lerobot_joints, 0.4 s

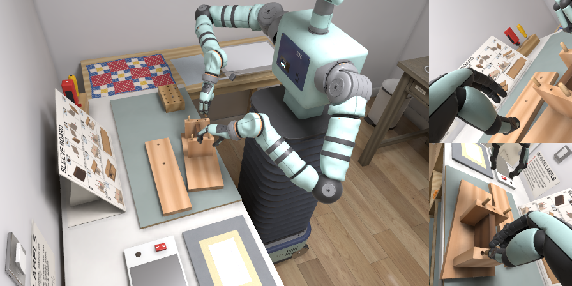R joints 57 62 -72 135 60 -66 67, 349 -103 1020, 0 0 -100, 71 70 0, 0, tips 13 34 104, 19 45 104, 5 46 105. L joints 22 40 -36 131 41 -74 58, 408 81 1042, 26 -25 -93, -83 44 -35, 36, tips 13 -15 105, 18 -64 106, 4 -64 105. Torso joints 371. Base. Camera 721 860 1867, -28 -65 -70, -93 35 5
{"right_j1.pos": 56.9, "right_j2.pos": 62.5, "right_j3.pos": -72.4, "right_j4.pos": 134.7, "right_j5.pos": 60.3, "right_j6.pos": -66.4, "right_j7.pos": 67.2, "right_grip.pos": 0, "right_thumb_x.pos": 13.4, "right_thumb_y.pos": 34.3, "right_thumb_z.pos": 103.9, "right_index_x.pos": 19.4, "right_index_y.pos": 44.6, "right_index_z.pos": 104.4, "right_middle_x.pos": 4.9, "right_middle_y.pos": 46.2, "right_middle_z.pos": 105.4, "left_j1.pos": 21.7, "left_j2.pos": 39.6, "left_j3.pos": -36.1, "left_j4.pos": 131.2, "left_j5.pos": 41.4, "left_j6.pos": -73.6, "left_j7.pos": 57.6, "left_grip.pos": 45, "left_thumb_x.pos": 12.8, "left_thumb_y.pos": -15.0, "left_thumb_z.pos": 104.7, "left_index_x.pos": 18.1, "left_index_y.pos": -63.6, "left_index_z.pos": 105.6, "left_middle_x.pos": 3.6, "left_middle_y.pos": -63.8, "left_middle_z.pos": 105.4, "t1.pos": 371.3, "forward.pos": 0.0, "left.pos": 0.0, "turn_left.pos": 0.0}

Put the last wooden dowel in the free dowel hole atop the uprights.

{"right_j1.pos": 56.6, "right_j2.pos": 61.3, "right_j3.pos": -72.6, "right_j4.pos": 134.3, "right_j5.pos": 59.4, "right_j6.pos": -66.9, "right_j7.pos": 67.9, "right_grip.pos": 0, "right_thumb_x.pos": 13.2, "right_thumb_y.pos": 39.9, "right_thumb_z.pos": 102.0, "right_index_x.pos": 18.9, "right_index_y.pos": 43.4, "right_index_z.pos": 104.0, "right_middle_x.pos": 5.1, "right_middle_y.pos": 42.9, "right_middle_z.pos": 103.6, "left_j1.pos": 21.6, "left_j2.pos": 39.7, "left_j3.pos": -36.1, "left_j4.pos": 131.2, "left_j5.pos": 41.4, "left_j6.pos": -73.6, "left_j7.pos": 57.6, "left_grip.pos": 45, "left_thumb_x.pos": 12.5, "left_thumb_y.pos": -14.3, "left_thumb_z.pos": 104.8, "left_index_x.pos": 18.1, "left_index_y.pos": -63.5, "left_index_z.pos": 105.6, "left_middle_x.pos": 3.4, "left_middle_y.pos": -64.4, "left_middle_z.pos": 105.7, "t1.pos": 371.3, "forward.pos": 0.0, "left.pos": 0.2, "turn_left.pos": 0.0}
